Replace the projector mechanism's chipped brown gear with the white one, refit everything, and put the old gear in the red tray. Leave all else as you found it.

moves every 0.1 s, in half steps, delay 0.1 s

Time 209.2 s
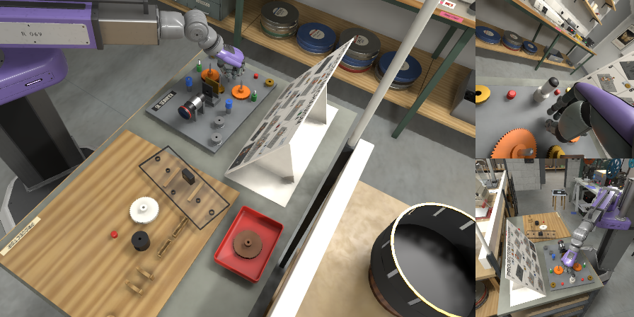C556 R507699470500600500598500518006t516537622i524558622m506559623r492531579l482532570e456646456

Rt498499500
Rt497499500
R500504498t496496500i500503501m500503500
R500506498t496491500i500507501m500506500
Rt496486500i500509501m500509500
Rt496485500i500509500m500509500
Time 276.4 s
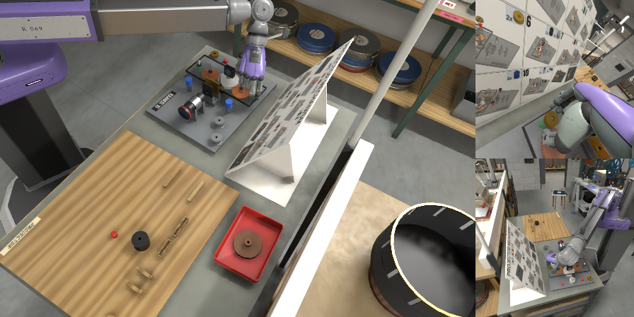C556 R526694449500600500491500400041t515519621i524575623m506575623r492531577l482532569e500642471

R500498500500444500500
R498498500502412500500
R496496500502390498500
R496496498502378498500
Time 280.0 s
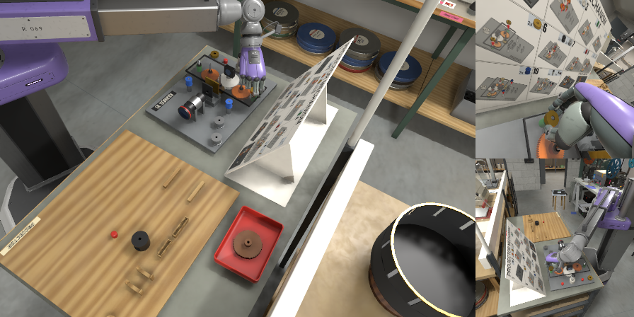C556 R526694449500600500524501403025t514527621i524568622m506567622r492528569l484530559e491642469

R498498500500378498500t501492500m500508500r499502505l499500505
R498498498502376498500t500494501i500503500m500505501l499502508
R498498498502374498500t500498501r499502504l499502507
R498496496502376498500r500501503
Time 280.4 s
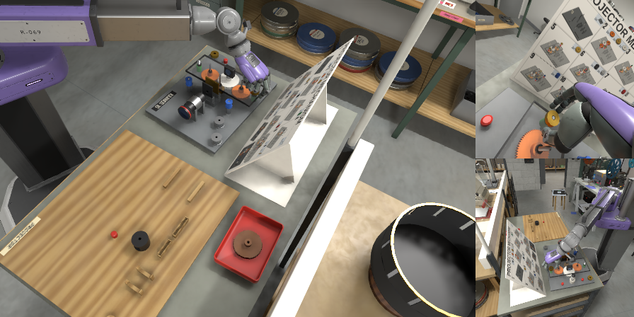C556 R526694450498600500587501451037t517523621i524575623m506575622r491530574l483530564e476642456

R500496496502376498500r500501502
R500496496504376498500r500500501l500501502
R500496498504376498500t500502500m500498500r500500501l500501503
R500496498504376500500t500505500i500496500m500495500
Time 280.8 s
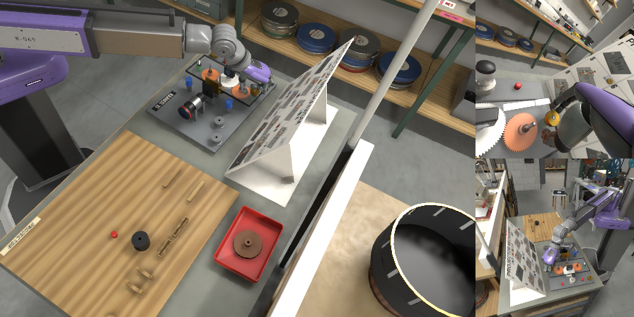C556 R526694449499600498595502531040t515520622i524575623m506575623r491531577l482532568e476642437

R500496498504380500500t500505500i500493500m500495500
R500496498504392500500t500505500i500496500m500495500
R500496498504416502500t500504500i500497500m500495500
R500496500502448502500t500501500m500499500
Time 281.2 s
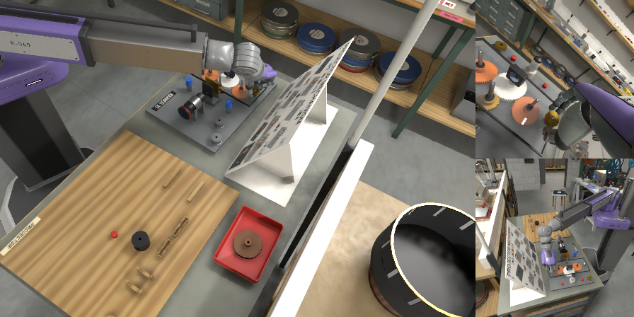C556 R526694449501600499545501589030t515525622i524569623m506570623r491531579l482532570e491642424

Rt500505499i499498500m500497499r500500498l500500499
Rt501514496i499493499m500493498r500499496l501499497
Rt502521492i498490498m500489496l501499496
Rt502520492i499490498m500489496r500499496l502499496
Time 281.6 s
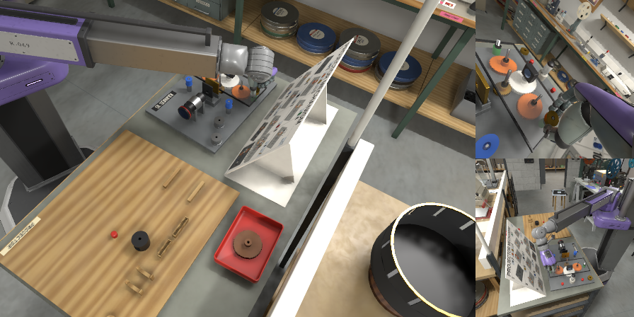C556 R526694449500600500524500597023t515529622i523567623m506567623r491531577l482532569e497642422

Rt502520493i499490498m500488496r500499496l502500496
Rt501520493r500499496l501500496
R496496502t501519493i499491498m499489496r500499496l501499496
Rt501516495i499494499m499492497r500499496l500499496
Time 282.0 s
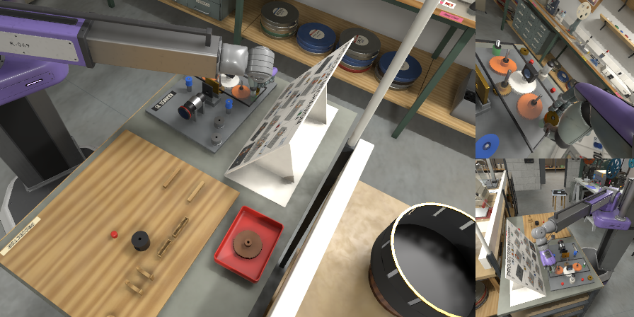C556 R526694449500600500524500597021t516530621i524565623m507566623r492530573l484531563e498642422

Rt500512496i499496499m500494498r500499496
Rt500510497i499497499m500495498r500499496l500500498
Rt500507498i500498500m500496499r500499496l500501498
Rt500506498i500499500m500497499r500500496
R498496500500514500500t500507498m500496499
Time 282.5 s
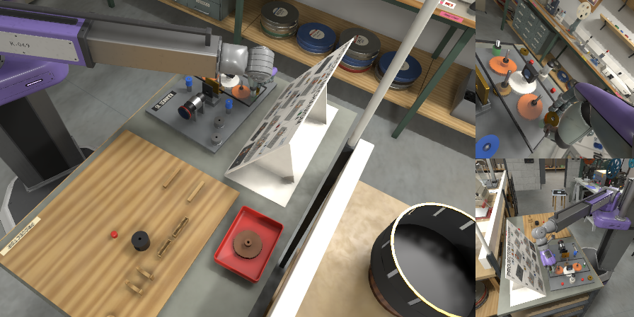C556 R526694449500600500524500597022t515529622i524566623m506566623r492528567l483530558e497642423

R498498500500542500500t500506499m500497499l501500501
R498498500500574500500r500501498l501500502
R498498500500600500500r500501499l501500503
R498500500500616498500
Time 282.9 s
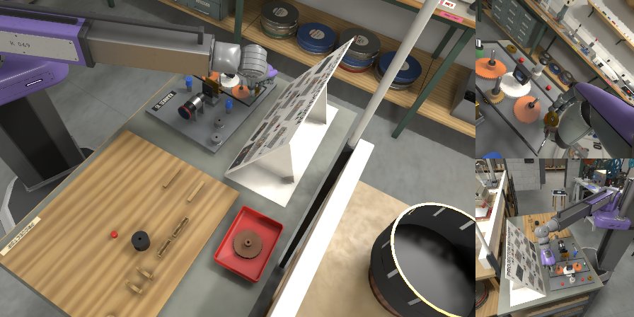C556 R526694449499600500547500588023t514528622i524566623m506567623r492529566l483531557e491642424

R498500500498622498500t502505499i499500500m500497499r499500500l500500503
R498498500498622498500t502504499r500500501l500500503
R498498500498622498500m500497499r500500501l500500504
R498498498498622498500t501503499i500499500r500500501
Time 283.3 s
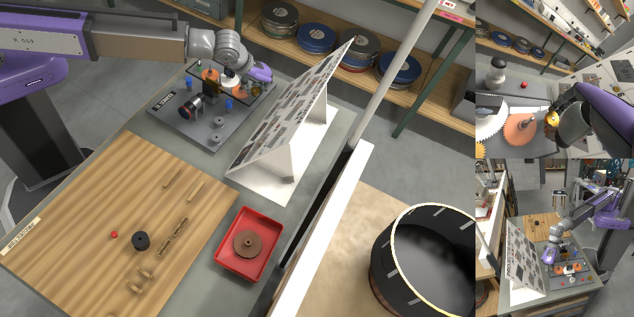C556 R526694449498600500596502528023t515529622i523567623m506567623r492529567l483531559e476642437

R498498498498624498500r500500501l500500503
R498498498498624498500m500496499
R498498498496626498500t500504499i500497499
R498498498496626500500m500495499r500500498l501501500
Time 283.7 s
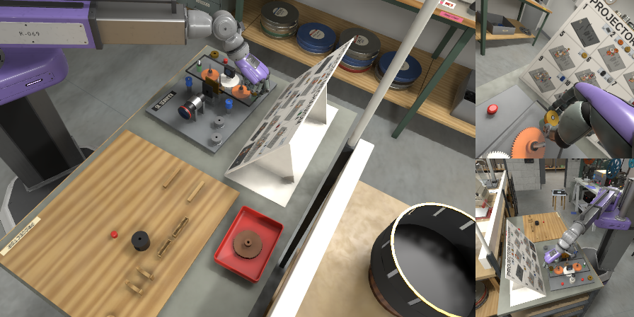C556 R526694449499600502586501449024t516529622i524567623m506568623r492529570l482531562e475642455

R498498498496626502500
R498498498498614502500t500502499i500499500m500498499r500500499
R498498498498596502500t500501500i500500501m500501500r500500501l500499501
R498496498498552502500t499500500i500501500
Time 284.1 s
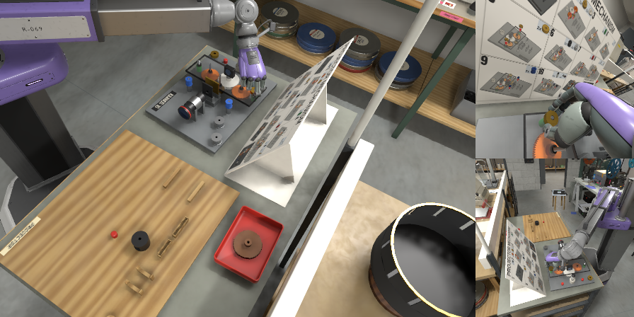C556 R526694449501600501521501402024t516528622i524567623m507567623r492529569l483531562e491642469

R498496498498494502500t501500500i499501500m500502500
R498498498500438502500t501500500i499501500m500502500
R498498498500400500500t501499500i500502500m500502500
R498498500500382500500t500495500i500505500m500505500
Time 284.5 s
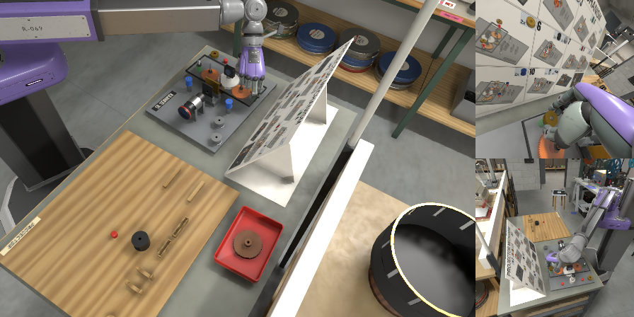C556 R526694449500600500515501401027t516527622i524568624m507569623r492529570l482530563e493642470

R498498500500376498500t499492500i500506500m500506500r499501503l500501502
R498500498500374498500t499494500l500500504
R498500498502374498500t499497500r499501506l500500504
R498498496502376498500r500501503l500500504
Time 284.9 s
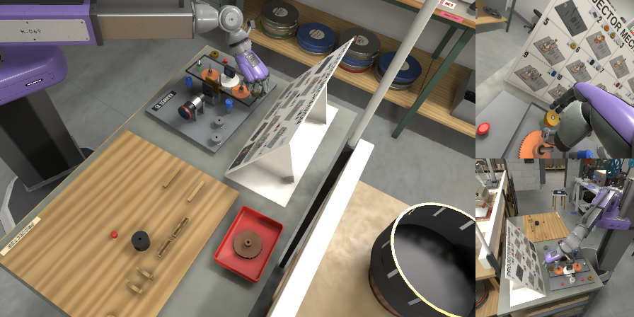C556 R526694450499600500581501442039t517521622i524574624m506575623r492530573l482530564e477642458

R498496496502376498500t498497500i500500499r500501503
R498496496502374496500t499499500l501501502
R500496498504376498500
R500498498504374498500t500505500i500495500m500496500r500500501l500502503
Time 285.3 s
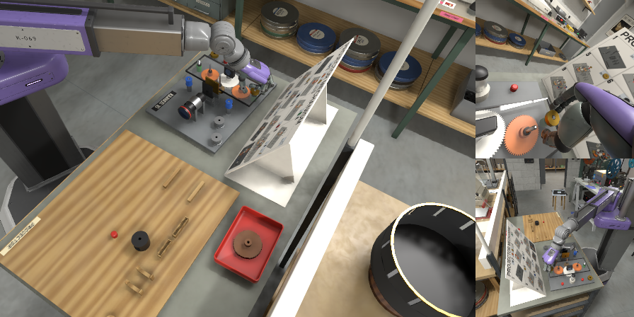C556 R526694449498600499598502521040t515520622i523575623m506575623r491531577l482530568e475642439

R502496498504376500500t500506500i500496500m500494500
R500496496504386500500m500494500
R500496498504402500500t500505500i500496500m500494500
R500498498502448500500t500504500
